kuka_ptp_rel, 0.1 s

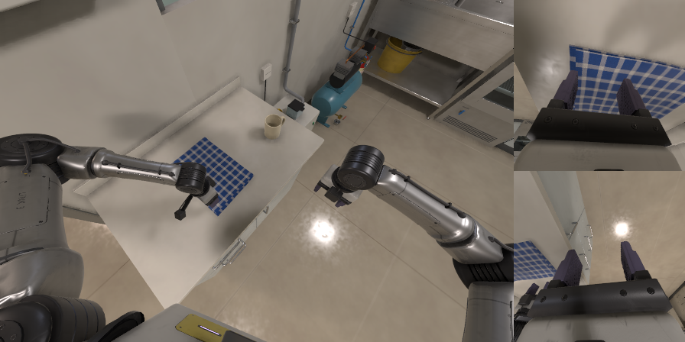R joints 67 38 -72 117 75 -101 97, 447 -140 196, 0 0 -100, -38 -93 0, 64. L joints 75 60 -108 130 63 -72 53, 347 255 76, 0 0 -100, 37 93 0, 64. Torso joints 449. Base. Head 18 64. Camera 219 19 697, 42 14 -90, 31 -95 0

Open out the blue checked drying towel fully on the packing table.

L: PTP_REL {A1 -1.18, A2 -0.57, A3 -0.26, A4 -1.10, A5 -1.12, A6 0.82, A7 0.03}
